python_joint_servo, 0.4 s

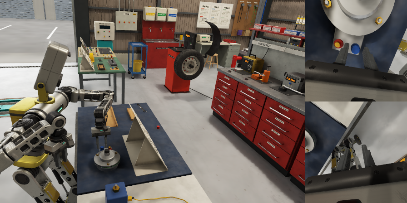R joints 102 88 -70 132 -66 113 -110, 263 -332 231, 0 0 -100, -35 -94 0, 29. L joints 77 34 -86 125 73 -78 22, 341 31 59, 10 -26 -96, -93 -36 0, 36. Torso joints 401. Base. Camera 657 -1073 886, -2 91 -41, 100 5 6
right.servo_j([1.787, 1.527, -1.216, 2.301, -1.159, 1.979, -1.927])
right.gripper.move(0.029)
left.servo_j([1.340, 0.594, -1.503, 2.180, 1.277, -1.368, 0.376])
left.gripper.move(0.036)
torso.move(0.401)
base.move(0.000, 0.000, 0.000)

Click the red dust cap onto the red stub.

left.servo_j([1.382, 0.593, -1.460, 2.190, 1.343, -1.405, 0.381])
